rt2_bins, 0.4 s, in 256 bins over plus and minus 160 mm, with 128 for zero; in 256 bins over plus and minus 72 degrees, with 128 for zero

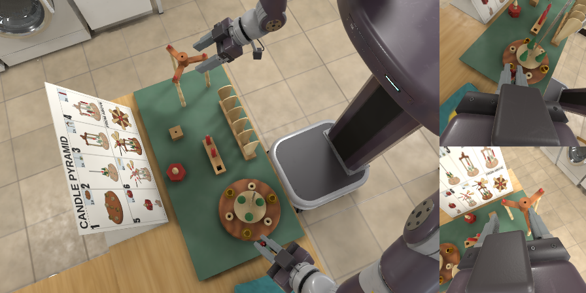R 482 -251 239, 78 -23 -58, -28 -96 0, 64. L 526 260 136, 31 -72 -63, -92 -39 0, 13. Camera 610 260 932, -10 -33 -94, -92 39 -4

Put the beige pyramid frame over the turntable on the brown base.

0 130 105 125 128 128 117 81 128 128 128 128 128 128 255
